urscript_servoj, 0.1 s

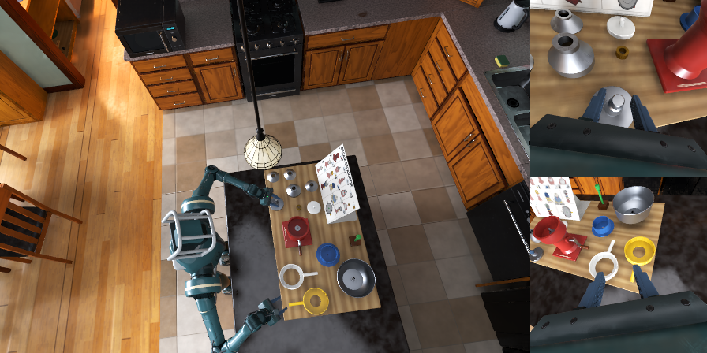R joints 11 65 23 127 -97 87 7, 422 -344 1219, 64 30 -71, 42 -91 -1, 49. L joints 14 58 -26 118 -136 54 21, 494 268 996, 66 -25 -71, -35 -94 0, 44. Torso joints 508. Base. Camera 446 -385 2900, 0 41 -91, 99 -15 -7
servoj([0.1936, 1.1315, 0.4064, 2.2140, -1.6966, 1.5256, 0.1165]) # right
rq_move(141) # right
servoj([0.2421, 1.0114, -0.4519, 2.0571, -2.3765, 0.9392, 0.3632]) # left
rq_move(153) # left
set_torso([0.508])
set_base([0.000, 0.000, 0.0000])

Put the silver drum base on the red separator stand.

servoj([0.2403, 0.9799, -0.4710, 2.0181, -2.4021, 0.9168, 0.3470]) # left
set_base([0.000, 0.000, -0.0001])
